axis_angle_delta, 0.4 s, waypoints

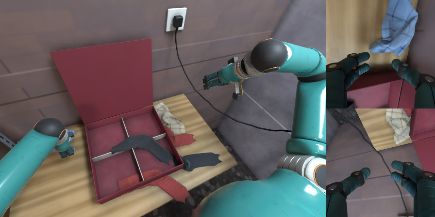R 466 -162 1076, 55 -11 -83, 23 97 2, 37, tips 0 -27 145, 12 27 146, -12 27 147. L 583 412 834, 40 11 -91, 91 2 40, 39, tips 0 29 145, 12 -27 147, -12 -28 146. Base. Camera 149 236 1447, 56 -34 -75, -43 -90 8

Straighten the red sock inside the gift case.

right position: -1.6 3.5 -5.0; rotation: -0.02 0.91 0.40 5.9; gripper: 3.8; thumb: 0.0 -0.1 0.0; index: 0.0 0.0 0.1; middle: 0.0 0.0 0.0
left position: -4.7 -3.3 2.3; rotation: -0.34 0.22 0.91 17.8; gripper: 4.0; thumb: 0.0 0.0 0.0; index: 0.0 0.0 0.0; middle: 0.0 0.0 0.0
